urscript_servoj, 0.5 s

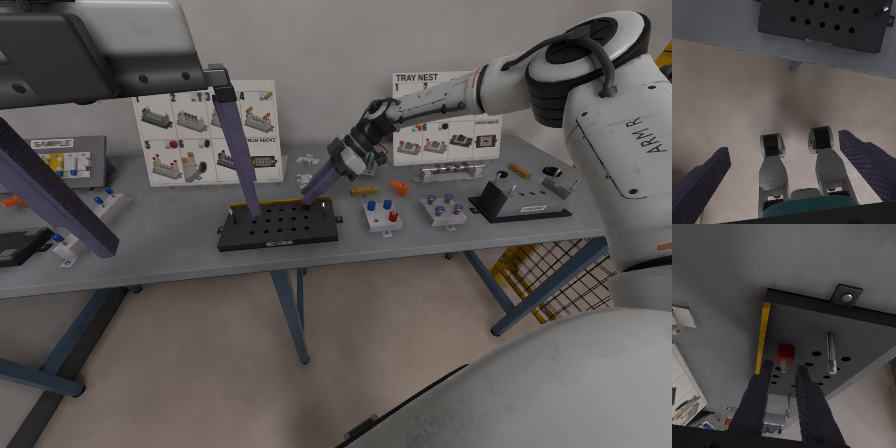R joints -64 145 34 68 -1 53 -89, 610 -178 61, 18 69 -70, -97 25 0, 27. L joints 111 14 -68 90 -67 115 -94, 371 31 249, 0 0 -100, 0 -100 0, 128. Torso joints 281. Base. Head -26 43. Camera 145 -36 406, 66 -32 -68, -44 -90 0
servoj([-1.1099, 2.5357, 0.6018, 1.1915, -0.0096, 0.9263, -1.5612]) # right
rq_move(202) # right
servoj([1.9417, 0.2400, -1.1929, 1.5722, -1.1705, 2.0080, -1.6490]) # left
rq_move(0) # left
set_torso([0.281])
set_base([0.000, 0.000, 0.0000])
set_head([-0.4503, 0.7489])

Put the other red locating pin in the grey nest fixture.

servoj([-1.0289, 2.5426, 0.5925, 1.1863, -0.0184, 0.9841, -1.5016]) # right
set_base([0.000, 0.000, -0.0001])
set_head([-0.4475, 0.7493])
